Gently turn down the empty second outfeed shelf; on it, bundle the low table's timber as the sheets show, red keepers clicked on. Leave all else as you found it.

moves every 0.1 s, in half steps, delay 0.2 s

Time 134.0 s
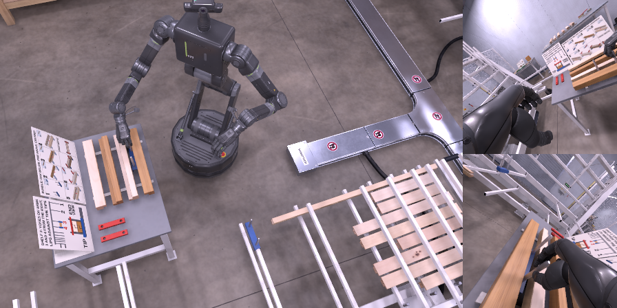C562 R379999530505598482526481405007t515538624i523557625m507562625r490540566l479539559e392957634 L509944495474594478574534558060t515491624i521416625m504416625r488415622l473413609e588942569

Rt500499500i500495500
Rt501507498i499497499m499497499
Rt502519492i498493496m499491496r500500497l500501498
Rt504530486i497489494m499486494l501500497
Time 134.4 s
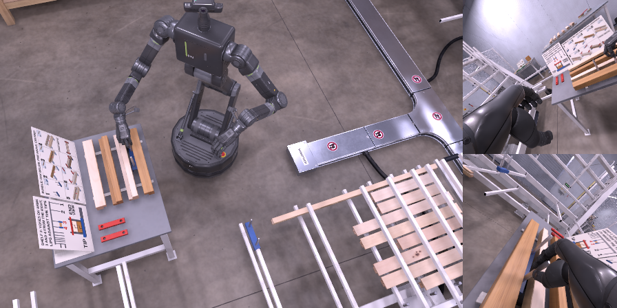C562 R379999530505598482526481405004t515539625i524553626m506562625r490540566l479539559e392957634 L509944495474594478574534558060t515491624i521416625m504416625r488415622l473413609e588942569

Rt504530485i497489494m499485493r500500497l501501497
Rt502521491i498493497m500488495r500500497l501501498
Rt502518492r500500497l501501498
Rr500500497l500500498
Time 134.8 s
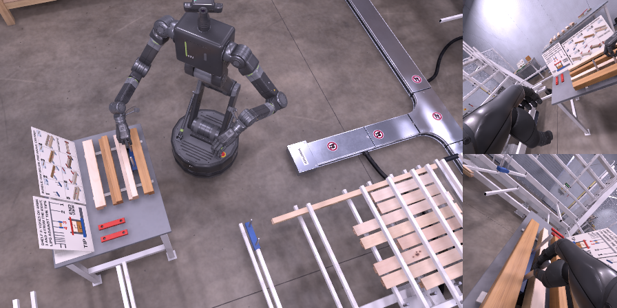C562 R379999530505598482526481405000t515543623i522550624m505562625r490540562l479540556e392957634 L509944495474594478574534558060t515491624i521416625m504416625r488415622l473413609e588942569

Rr500500497l500500498
hold
Rr500501497l500501498
R500498500
hold
Rr500501499l500501499
hold
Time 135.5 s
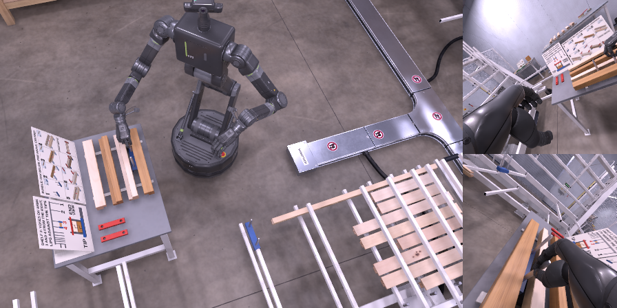C562 R379999530505598482526481405000t515542624i522550624m506562625r490541557l478542552e392957634 L509944495474594478574534558060t515491624i521416625m504416625r488415622l473413609e588942569

R500496500
R501492502r499501499
R498490501500498500500
R492492502500494500500t502520491i499492496m499487494r500501499
R488494499500492500500t502523489i498490495m499485493
R488496499499492498500t503526487i498489495m499484492
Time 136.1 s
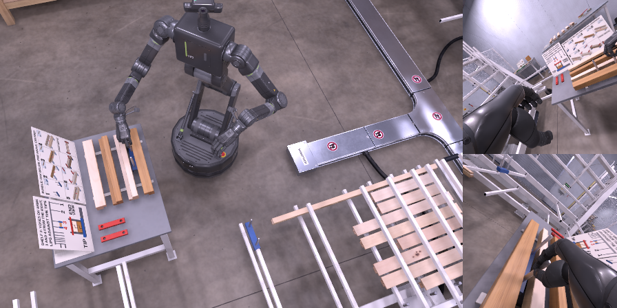C562 R379999530505598482527481405000t515542624i522550624m506562625r490542556l478542551e391957634 L509944495474594478574534558060t515491624i521416625m504416625r488415622l473413609e588942569

R492494497499494498500t503527487m500483492
R493496499500496500500
R498496501
Rm498482491
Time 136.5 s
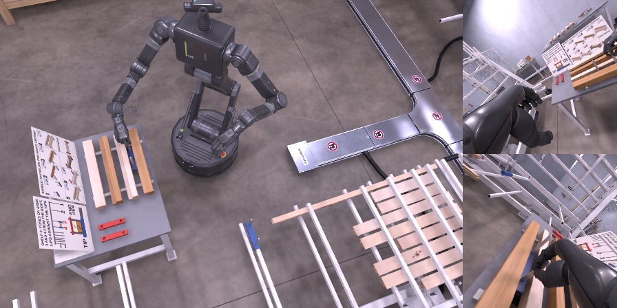C562 R377999530507598482531481407000t515543623i524549623m506562625r490543556l478542551e390956632 L509944495474594478574534558060t515491624i521416625m504416625r488415622l473413609e588942569

R501494502
hold
R498490501
R498484501
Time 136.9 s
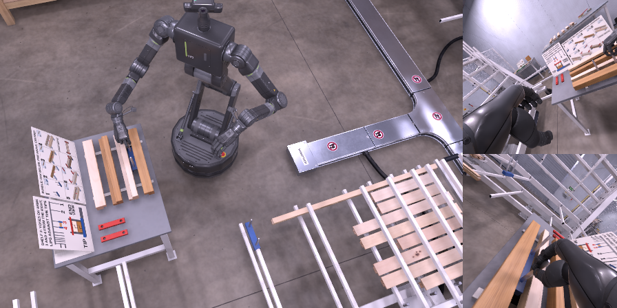C562 R377999529506598483532481407000t516543624i524549623m507562625r490543556l478542551e390955632 L509944495474594478574534558060t515491624i521416625m504416625r488415622l473413609e588942569

R498478501
R498474501
R499470503
R502476504
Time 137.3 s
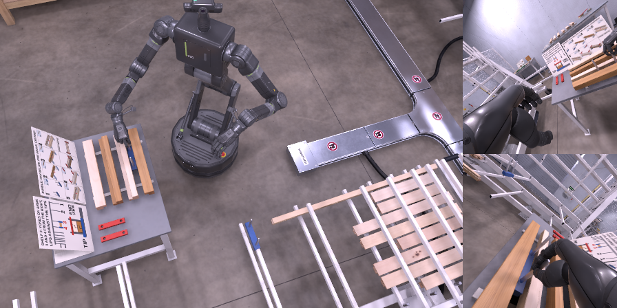C562 R377999529506598483532482407000t516543624i524549623m507562625r490543556l478542551e389955632 L509944495474594478574534559060t515491624i521416625m504416625r488415622l473413609e588942569

R501482502
Ri496490495m498480489
hold
hold
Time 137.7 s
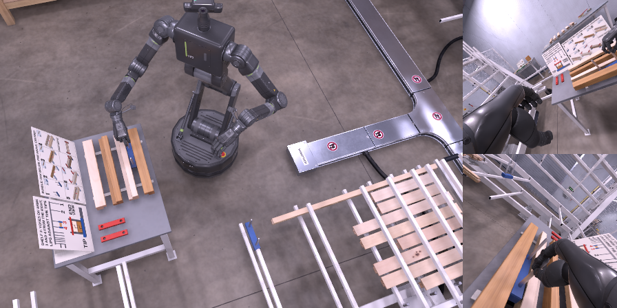C562 R377996530506598483532482407000t516543623i524549624m507563626r490543556l478542551e388954632 L509944495474594478574534558060t515491624i521416625m504416625r488415622l473413609e588942569

R501490502500498500500t504528485m501486493
R500486500500496500500t505523487i496489495m501495498
R500480500
R498480501
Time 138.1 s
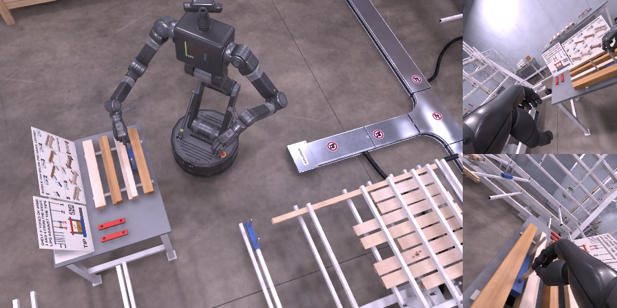C562 R377995530506598483532481407000t514549621i524550624m504551620r490543556l478542551e388954632 L509944495474594478574534558060t515491624i521416625m504416625r488415622l473413609e588942569

R501476502i496487494
R501474502
R501472502
R499472503
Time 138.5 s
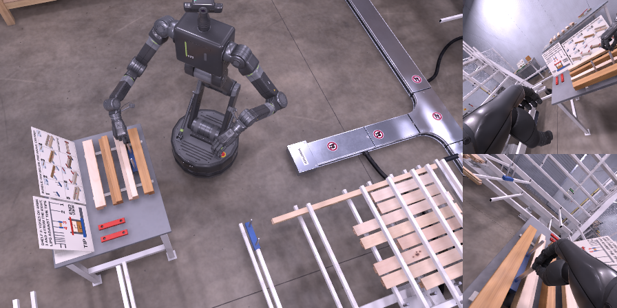C562 R377991529506598483533481408000t515550621i524551624m505552621r490543556l478542551e387953632 L509944495474594478574534558060t515491624i521416625m504416625r488415622l473413609e588942569

R498472501
R498472501
R498468501
R498466501
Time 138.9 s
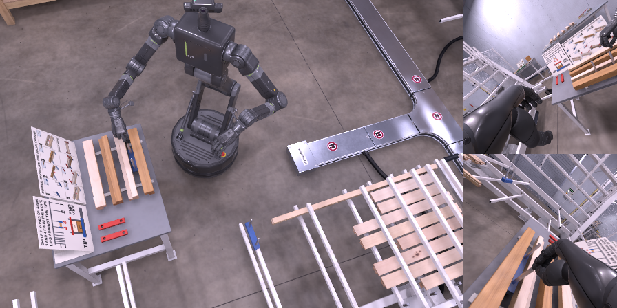C562 R377986529506598483533481408000t515550621i524550624m505552621r490543556l478542551e385952632 L509944495474594478574534558060t515491624i521416625m504416625r488415622l473413609e588942569

R498462501
R499464503
R499462503
R498464501
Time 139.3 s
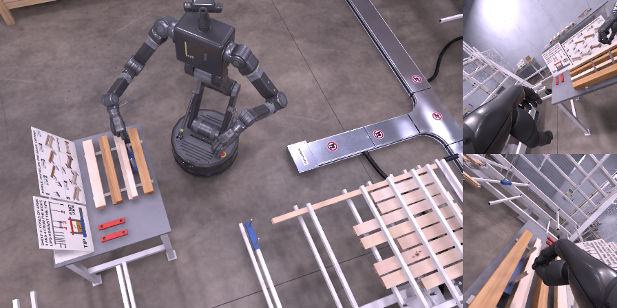C562 R377980529506598483533481408000t515550621i524550624m505552621r490543556l478542551e383951632 L509944495474594478574534558060t515491624i521416625m504416625r488415622l473413609e588942569

R498476501
hold
hold
Rt503518490i497490495m500494498
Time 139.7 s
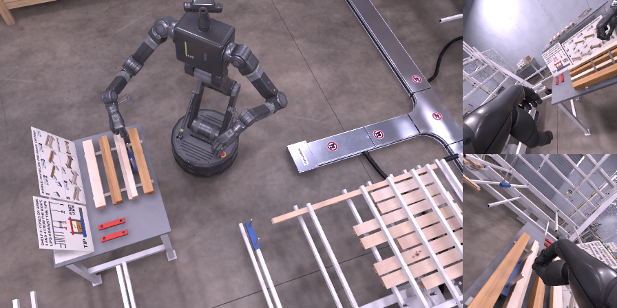C562 R377974529506598483533481408000t515550621i524550624m505552621r490543556l478542551e382949631 L509944495474594478574534558060t515491624i521416625m504416625r488415622l473413609e588942569

Rt503511495i499500499m500499499r500500501
Rt499483505i502529503m501521504r500497515l502497505
Rt500443502i502557496m500552500r497513546l502497527
Rt501420489i498570483m499564492r496558556l498524551
Rt499439486i498549482m498551486r496588531l491571538
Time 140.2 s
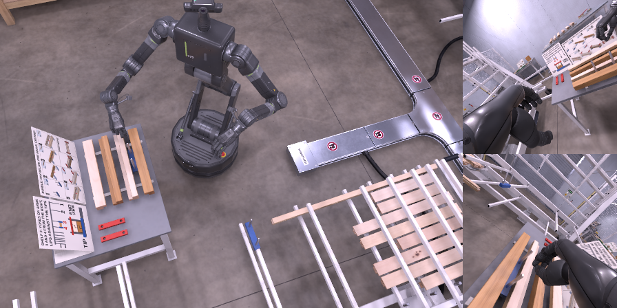C562 R377974529507598483533481408032t515531626i527579627m506575625r490539576l480537560e382949631 L509944495474594478574534558060t515491624i521416625m504416625r488415622l473413609e588942569

Rt497467484i495523487r498572502l488582506
Rt500487490i497508494r502535489l493554484
Ri497503497m500506495r502511494l499519486
Rt501497496l501508492
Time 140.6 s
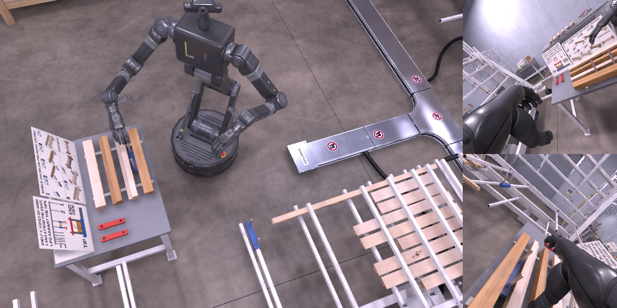C562 R377974529507598483533482408096t513469611i523628609m504625612r486624608l469612596e382949631 L509944495474594478574534558060t515491624i521416625m504416625r488415622l473413609e588942569

R501498502501500497500t500498498
R508496507505498491500r500501499l500503496
R517496517509498482500m500501500e505504496
R526496527516498473500
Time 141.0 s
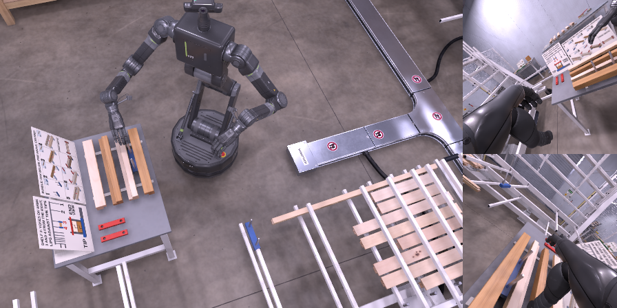C562 R377974530509598484533482407096t515464606i521630607m504630608r488630605l470623585e382949631 L509944495474594478574534558060t515491624i521416625m504416625r488415622l473413609e588942569

R537500536520498462500
R540500539522496458500
R541504540523496456500
R538504539522496457500
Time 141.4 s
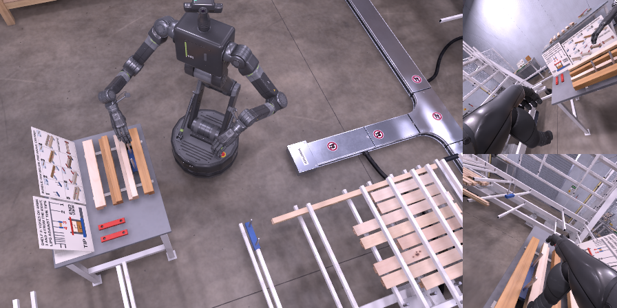C562 R385973536531595496531485406096t515463606i521630607m504631608r488631604l470624585e383950631 L509944495474594478574534558060t515491624i521416625m504416625r488415622l473413609e588942569

R539506541522498457500
R537508540522498457500
R532510540523496456500
R527512538523496456500
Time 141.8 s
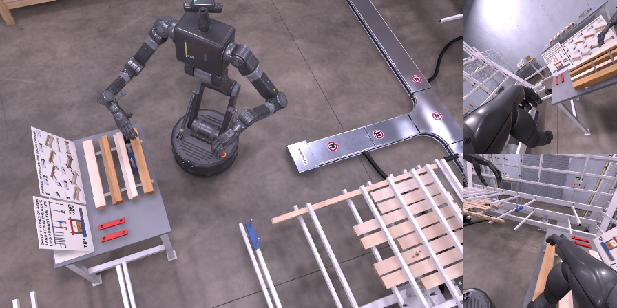C562 R394974544557582509529490405096t515463606i521630607m504631608r488631604l470624585e385952632 L509944495474594478574534558060t515491624i521416625m504416625r488415622l473413609e588942569

R522512534522496457500
R516512525516498464500
R511508519512498474500
R505504511508498485500
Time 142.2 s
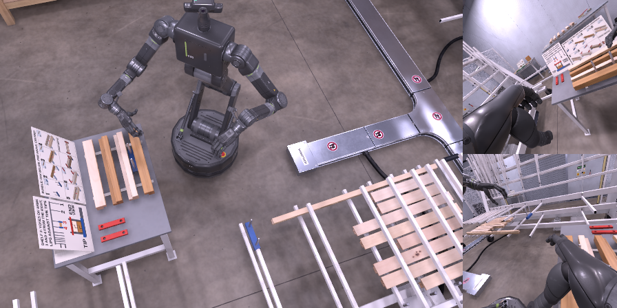C562 R399976551577560521529495405096t515463606i521630607m504631608r488631604l470624585e387954632 L509944495474594478574534558060t515491624i521416625m504416625r488415622l473413609e588942569

R503502505
R501500502501500497500
hold
hold
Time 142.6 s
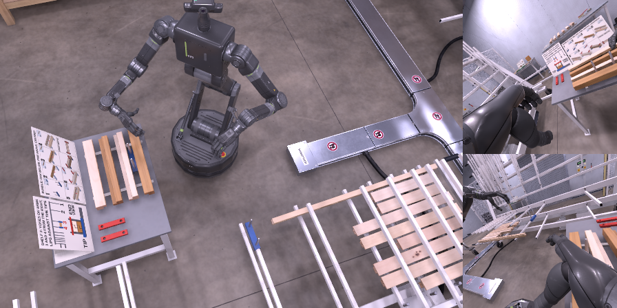C562 R400976553581554523530496405096t515463606i521630607m504631608r488631604l470624585e388954632 L509944495474594478574534558060t515491624i521416625m504416625r488415622l473413609e588942569

B501500500
B507500500
B520501499
B534502499
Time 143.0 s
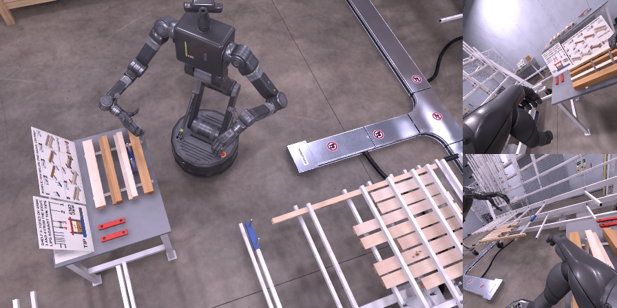C562 R400976553581554523530496405096t515463606i521630607m504631608r488631604l470624585e388954632 L509944495474594478574534558060t515491624i521416625m504416625r488415622l473413609e588942569

B545502499
B553502498
B556503498
B555503498
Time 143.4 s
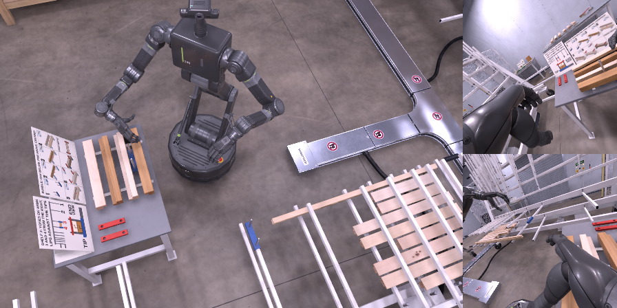C562 R394976539581554523529496404096t515463606i521630607m504631608r488631604l470624585e383954620 L503944481474594478574534558060t515491624i521416625m504416625r488415622l473413609e582942557

B551503499
B542502499
B530501499
B516500499
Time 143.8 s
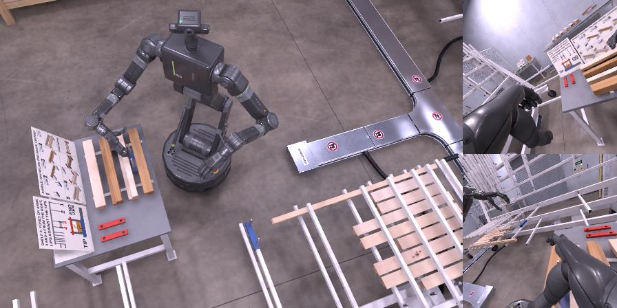C562 R385977518581554523529496404096t515463606i521630607m504631608r488631604l470624585e374954600 L494944459474594478574534558060t515491624i521416625m504416625r488415622l473413609e574942536

hold
hold
hold
hold
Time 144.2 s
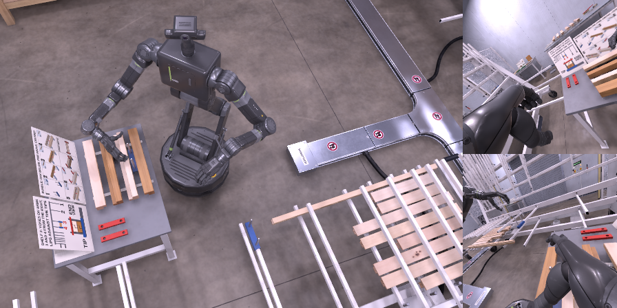C562 R382977513581554522529496404096t515463606i521630607m504631608r488631604l470624585e371955593 L491944455474594478574534558060t515491624i521416625m504416625r488415622l473413609e570942528

hold
hold
hold
hold
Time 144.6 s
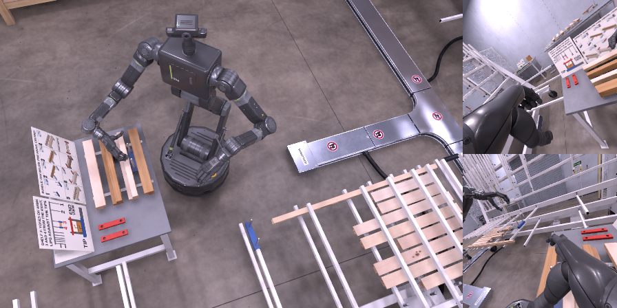C562 R383976513581554522529496404096t515463606i521630607m504631608r488631604l470624585e371954593 L491944455474594478574534558060t515491624i521416625m504416625r488415622l473413609e570942528

R502502504
R504522503503506501500
R505546502504510500500
R507560501505512502500
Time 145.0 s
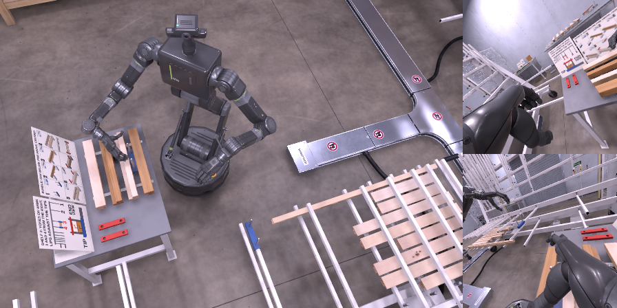C562 R383978513581554522528497404096t515463606i521630607m504631608r488631604l470624585e371955593 L491944455474594478574534558060t515491624i521416625m504416625r488415622l473413609e570942528

R507562501504512503500
R505558502
R501552502
R501550502
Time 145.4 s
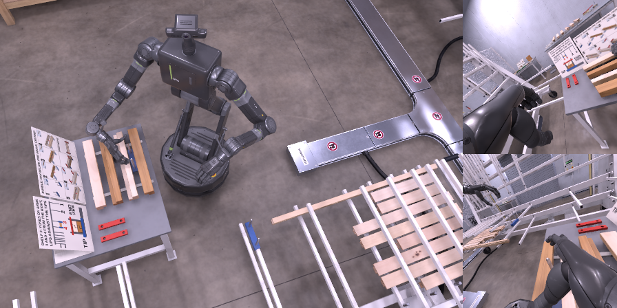C562 R384990513582554517521500402096t515463606i521630607m504631608r488631604l470624585e375957595 L491944455474594478574534558060t515491624i521416625m504416625r488415622l473413609e570942528

R501550502
R502550504
R499544503
R500530500
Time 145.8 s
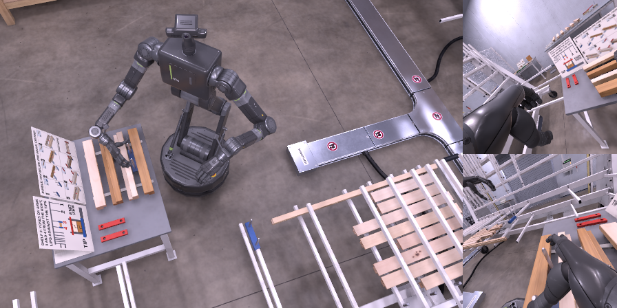C562 R384999514582554517521500402096t515463606i521630607m504631608r488631604l470624585e376958593 L491944455474594478574534558060t515491624i521416625m504416625r488415622l473413609e570942528

hold
hold
hold
R497498504502496499500i500497503m500497503r500497503l501498503
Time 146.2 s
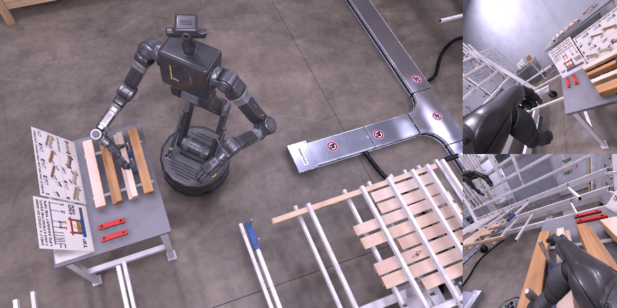C562 R385999513582554517521500402096t515463606i521630607m504631608r488631604l470624585e377957591 L491944455474594478574534558060t515491624i521416625m504416625r488415622l473413609e570942528

R494498505502490499500t500502502i500499501m500499501r500494505l501497504
R494496505500486500500t500506505i500497502m500498501r500496504l501498502
R494496505498486501500t500507505i500497501m500498500
R496498506500490500500t500501501i500498502m500498502l500501499
R497498504t500503503i500496504m500494505r500497502l500500501
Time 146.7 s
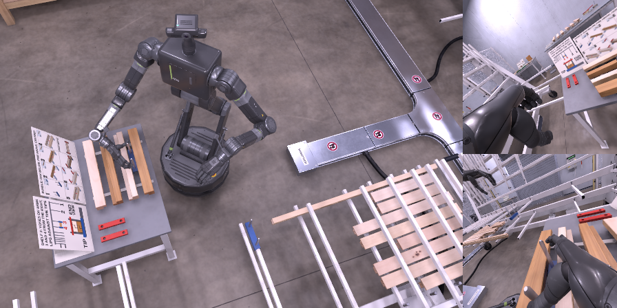C562 R384999514581554523527500404096t515467609i521627609m504629609r488626609l471620589e375955587 L491944455474594478574534558060t515491624i521416625m504416625r488415622l473413609e570942528

Rt500508507i500491508m500490509r500491507l501495505
Rt500510508i500488509m500488509r500488509l501489509
Rt500509505i500487508m500488508r500488508l501490509
Rt500505503i500496503m500488507r500487507l500489508
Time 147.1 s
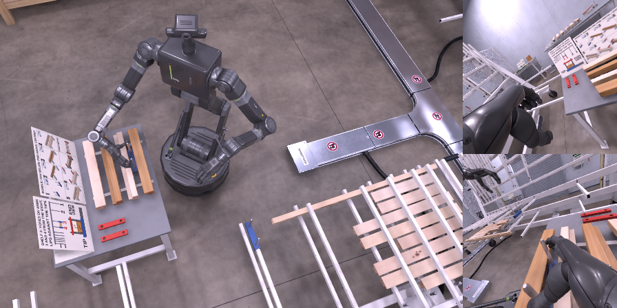C562 R383999515580554525530500405096t515473615i521620615m504620617r488621613l472617593e374955586 L491944455474594478574534558060t515491624i521416625m504416625r488415622l473413609e570942528

Rt500504502i500502498m500488505r500487504l500490507
Rt500499500i500497501m500500499r500497502l500497502
Rt500501499i500492503m500499499
Rt501509502i500488505m500497499
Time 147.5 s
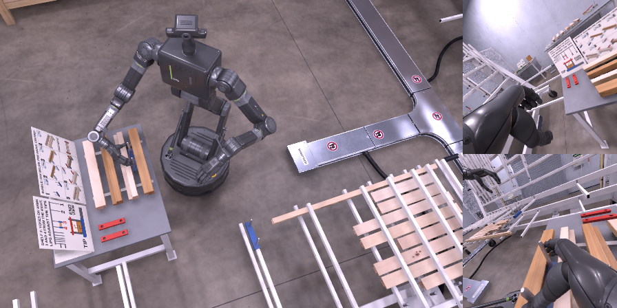C562 R383999515580554525530500405096t515480619i521615619m504611624r488606621l472604602e374955586 L491944455474594478574534558060t515491624i521416625m504416625r488415622l473413609e570942528

Rt500512504i500489504m500495501
Rt500512504i500487505m500492503r500499500
Rt500514503i499485505m500491503r500495500l500497502
Rt499514503i499484506m500491503r500495500
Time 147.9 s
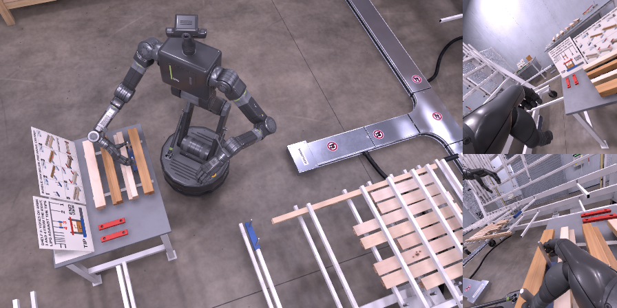C562 R383999515580554525530500405096t516483620i521610621m504609622r488608622l472605602e374955586 L491944455474594478574534558060t515491624i521416625m504416625r488415622l473413609e570942528

Rl500497502
Ri499480506m500492501r500498500
Rt499514503i500487503m500493500r500494500l500495502
Rr500498500l500498501
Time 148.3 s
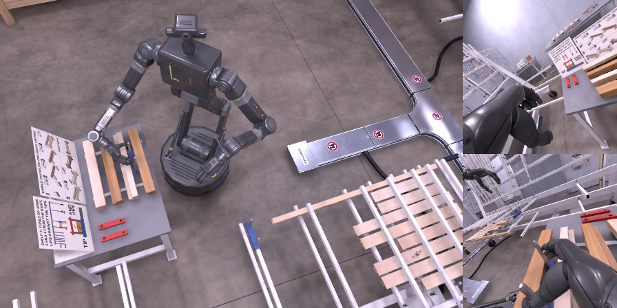C562 R383999515581554525530500404092t516493623i520599626m504601626r488602622l472601604e374955587 L491944455474594478574534558060t515491624i521416625m504416625r488415622l473413609e570942528

Rt500510502i500496500m500496500r500495500l500496502
Rt500511502i500493499m500490499r500495500l500496502
Rt500491499i501511497m500505499r500502500l500501499
Rt500486499m500508500
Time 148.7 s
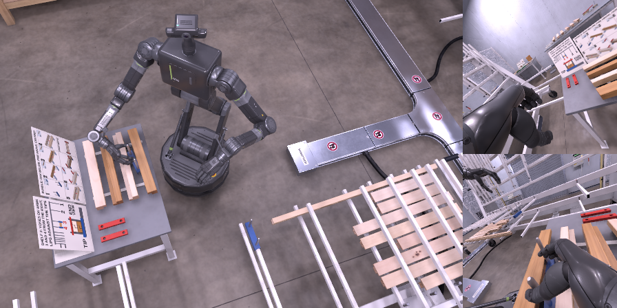C562 R383999515580554525530500405074t515503625i520589628m504594626r488598622l472598605e374955586 L491944455474594478574534558060t515491624i521416625m504416625r488415622l473413609e570942528

Rt500484497l500504498
Rt500495499l501500500
R496498502t500501500
R492494502t500503501
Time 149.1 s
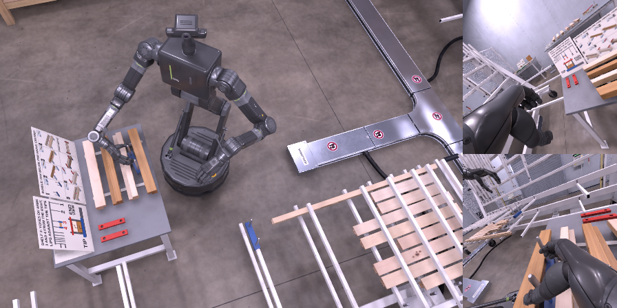C562 R383999515580554525530500405091t515493624i521599625m504599626r488600622l472599605e374955586 L491944455474594478574534558060t515491624i521416625m504416625r488415622l473413609e570942528

R488478503
R491462504
R495444504
R501432502
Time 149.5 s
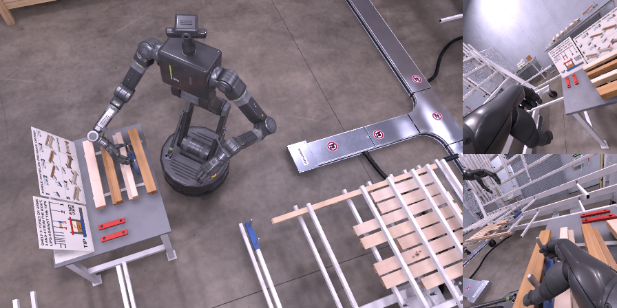C562 R382999515580554525530500405091t515494624i521599625m504599626r488600622l473598605e374955586 L491944455474594478574534558060t515491624i521416625m504416625r488415622l473413609e570942528

R503418501
R500410500
R492410502499506503500
R479418503498514505500
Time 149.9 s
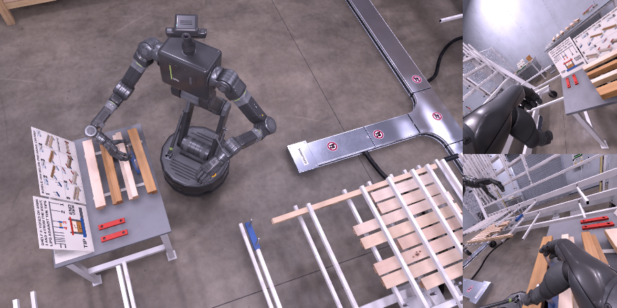C562 R382987515580554525530500405091t515494625i521599625m504599626r488600622l473598605e372955592 L491944455474594478574534558060t515491624i521416625m504416625r488415622l473413609e570942528

R461444505498528510500
R446472508498538514500
R435490513498546519500
R429494518499548521500
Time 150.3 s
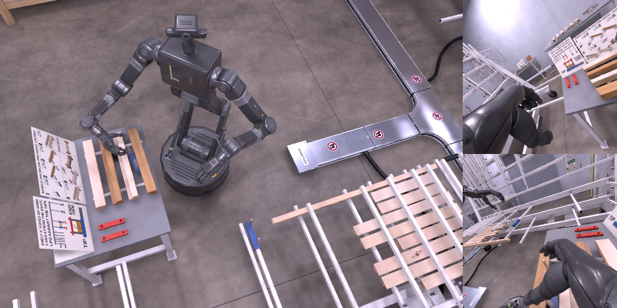C562 R377974515580559515518500402091t515494625i521600625m504599626r488600622l473598605e369955600 L491944455474594478574534558060t515491624i521416625m504416625r488415622l473413609e570942528

R424494522499550522500
R424492527501548522500
R426492535503548521500
R427494541507548519500
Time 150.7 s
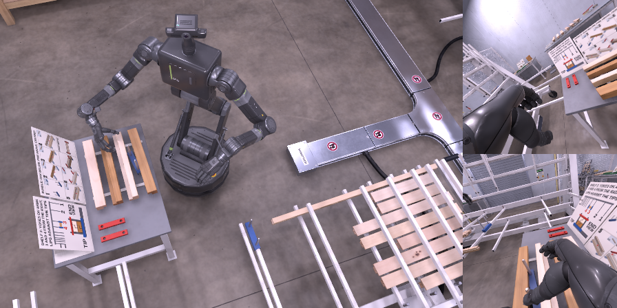C562 R365973517573568492489500401091t515494625i521600625m504599626r488600622l473598605e369955611 L491944455474594478574534558060t515491624i521416625m504416625r488415622l473413609e570942528

R428496549509548518500
R429496556509548520500
R430498562511548519500
R432498567512548516500
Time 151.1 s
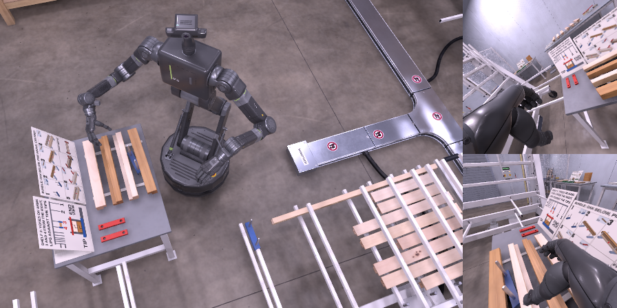C562 R349972524557578473457500410091t515494625i521600625m504599626r488600622l473598605e370954624 L491944455474594478574534558060t515491624i521416625m504416625r488415622l473413609e570942528

R436498574514548516500
R443496580516548515500e530500545
R447498589518548514500e536502543
R452500595519548511500
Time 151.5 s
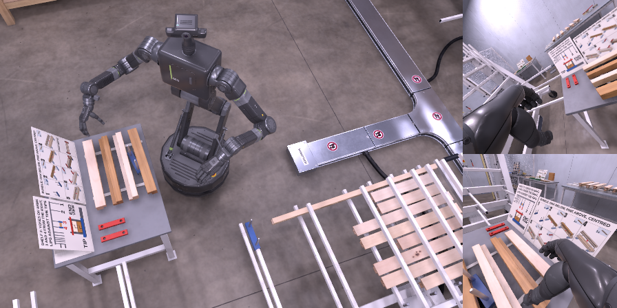C562 R334972539534587464428500431091t515494625i521600625m504599626r488600622l473598605e376953638 L491943455474594478574534558060t515491624i521416625m504416625r488415622l473413609e570942528

R458500604520548510500
R465498609520548510500
R474496614521548508500
R484498616522548505500
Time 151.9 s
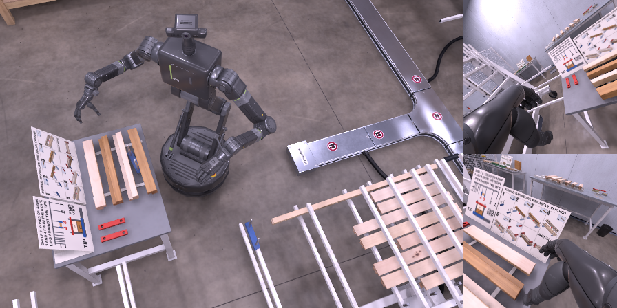C562 R325972556518592466411500454091t515494625i521600625m504599626r488600622l473598605e382953645 L491943455474594478574534558060t515491624i521416625m504416625r488415622l473413609e570942528

R494498618523548502500
R504500622523550502500
R517500620522548501500
R527500620523548498500
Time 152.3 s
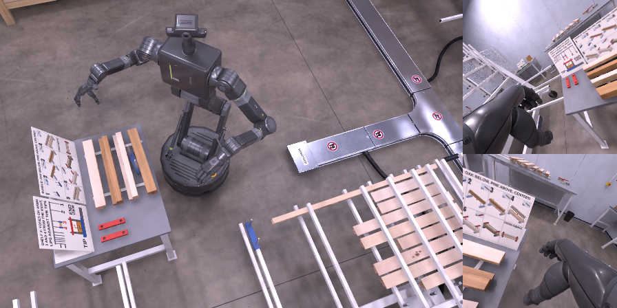C562 R321971582502597477401500490091t515494625i521600625m504599626r488600622l473598605e393953653 L491943455474594478574534558060t515491624i521416625m504416625r488415622l473413609e570942528

R537500617524548495500
R544500612523548493500e549492524
R541504591519540493500e541492521
R533506566514530493500
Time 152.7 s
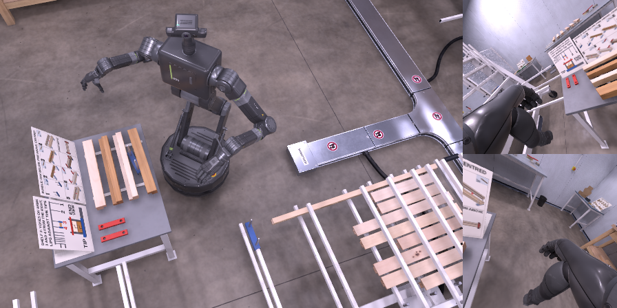C562 R325971604497599489402499519091t515494625i521600625m504599626r488600622l473598605e402952657 L491943455474594478574534558060t515491624i521416625m504416625r488415622l473413609e570942528

R522506538508518494500
R510502517
hold
hold
